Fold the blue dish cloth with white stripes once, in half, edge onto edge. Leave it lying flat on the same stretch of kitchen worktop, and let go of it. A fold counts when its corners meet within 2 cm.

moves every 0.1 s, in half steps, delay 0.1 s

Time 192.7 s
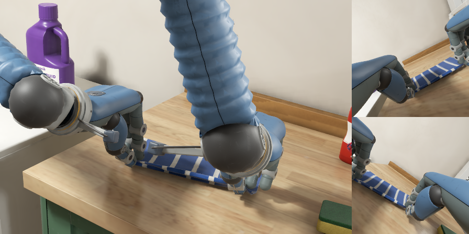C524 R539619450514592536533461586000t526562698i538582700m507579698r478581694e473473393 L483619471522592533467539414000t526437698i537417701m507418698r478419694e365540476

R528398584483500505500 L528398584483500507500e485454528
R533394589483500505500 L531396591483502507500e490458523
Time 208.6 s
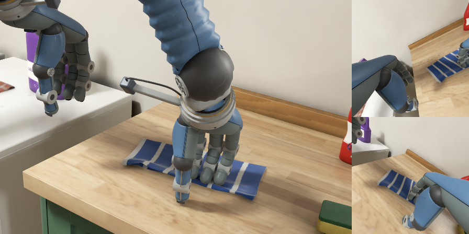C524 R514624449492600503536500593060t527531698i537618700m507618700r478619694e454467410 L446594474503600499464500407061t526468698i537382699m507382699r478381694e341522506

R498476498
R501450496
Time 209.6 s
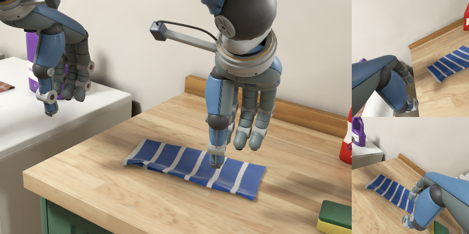C524 R531597439497600501536500593060t527531698i537618700m507618700r478619694e450454400 L446594474503600499464500407061t526468698i537382699m507382699r478381694e341522506

R564474460497500493500
R539486476
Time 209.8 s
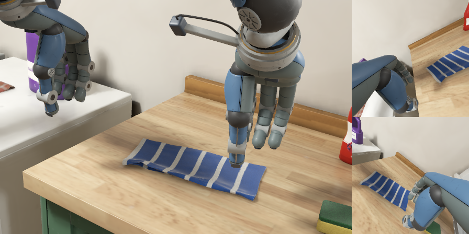C524 R537595435498600500535500593060t527531698i537618700m507618700r478619694e453454398 L446594474503600499464500407061t526468698i537382699m507382699r478381694e341522506

hold
hold
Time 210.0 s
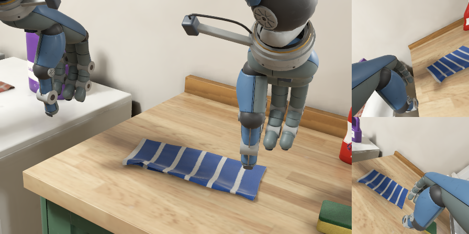C524 R540594434499600500535500594060t527531698i537618700m507618700r478619694e454455398 L446594474503600499464500407061t526468698i537382699m507382699r478381694e340522506

hold
R496496499500502498500
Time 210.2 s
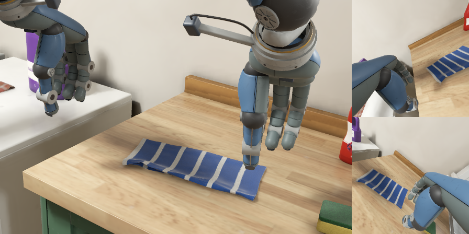C524 R540594434500600500536500593060t527531698i537618700m507618700r478619694e453455398 L446594475503600499464500407061t526468698i537382699m507382699r478381694e340522506

R496496499
hold
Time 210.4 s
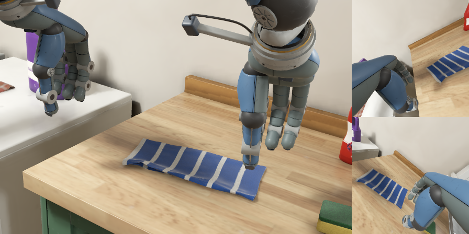C524 R540594434500600500536500593060t527531698i537618700m507618700r478619694e453455398 L446594475503600499464500407061t526468698i537382699m507382699r478381694e341522506

hold
hold
hold
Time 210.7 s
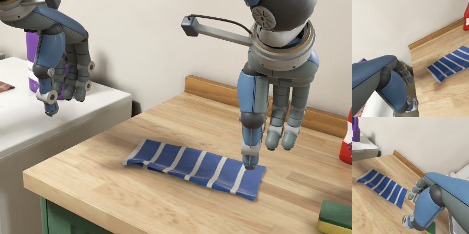C524 R540594434500600500536500593060t527531698i537618700m507618700r478619694e453455398 L446594474503600499464500407061t526468698i537382699m507382699r478381694e341522506

R496494501
hold
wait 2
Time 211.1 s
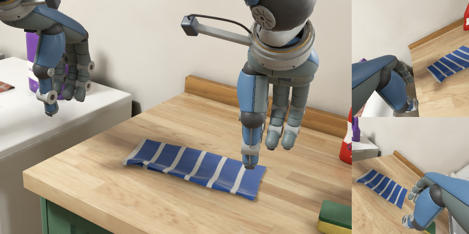C524 R540594434500600500536500593060t527531698i537618700m507618700r478619694e453455398 L446594475503600499464500407061t526468698i537382699m507382699r478381694e341522506

hold
hold
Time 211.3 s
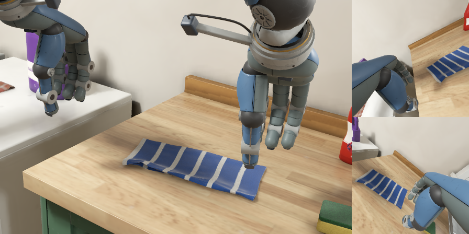C524 R540594434500600500536500593060t527531698i537618700m507618700r478619694e453455398 L446594475503600499464500407061t526468698i537382699m507382699r478381694e341522506

hold
hold
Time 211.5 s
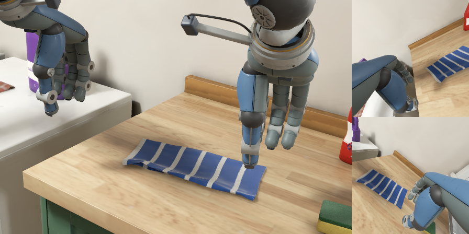C524 R540594434500600500536500593060t527531698i537618700m507618700r478619694e453455398 L446594475503600499464500407061t526468698i537382699m507382699r478381694e341522506

hold
hold
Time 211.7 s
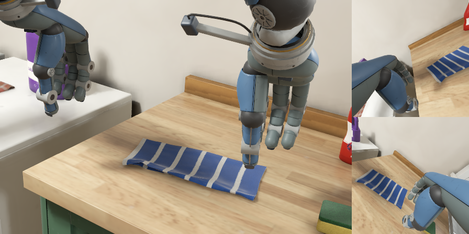C524 R540594434500600500536500593060t527531698i537618700m507618700r478619694e453455398 L446594475503600499464500407061t526468698i537382699m507382699r478381694e341522506

hold
hold
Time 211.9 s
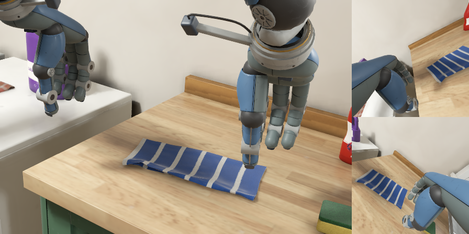C524 R540594434500600500536500593060t527531698i537618700m507618700r478619694e453455398 L446594475503600499464500407061t526468698i537382699m507382699r478381694e341522506

done
